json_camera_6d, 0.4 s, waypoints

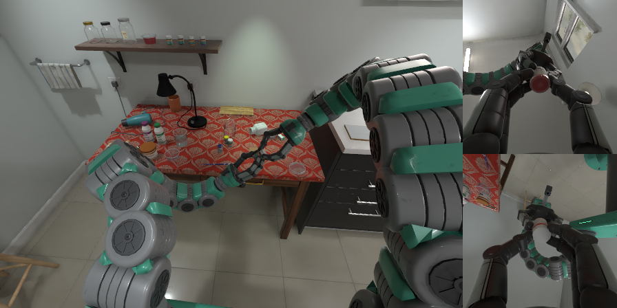R 115 -8 691, -76 58 28, 42 78 -47, 18, tips 0 -17 145, 12 19 146, -12 16 147. L 89 13 701, 76 -59 -27, -23 -64 73, 18, tips 0 19 149, 12 -17 148, -12 -15 147. Camera 738, 0 -74 -67
{"right": {"position": [0.115, -0.008, 0.691], "rotation": [0.495, 0.241, 0.835, 0.419, 0.776, -0.472], "gripper": 0.018, "thumb": [0.000, -0.017, 0.145], "index": [0.012, 0.019, 0.146], "middle": [-0.012, 0.016, 0.147]}, "left": {"position": [0.089, 0.013, 0.701], "rotation": [0.605, 0.494, 0.625, -0.232, -0.642, 0.731], "gripper": 0.018, "thumb": [0.000, 0.019, 0.149], "index": [0.012, -0.017, 0.148], "middle": [-0.012, -0.015, 0.147]}}

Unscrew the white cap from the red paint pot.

{"right": {"position": [0.112, -0.012, 0.695], "rotation": [0.494, 0.241, 0.835, 0.419, 0.776, -0.472], "gripper": 0.003, "thumb": [0.000, 0.009, 0.132], "index": [0.012, -0.008, 0.133], "middle": [-0.012, -0.003, 0.138]}, "left": {"position": [0.090, 0.013, 0.701], "rotation": [0.605, 0.494, 0.625, -0.228, -0.644, 0.730], "gripper": 0.002, "thumb": [0.000, -0.001, 0.142], "index": [0.012, -0.001, 0.142], "middle": [-0.012, -0.001, 0.142]}}
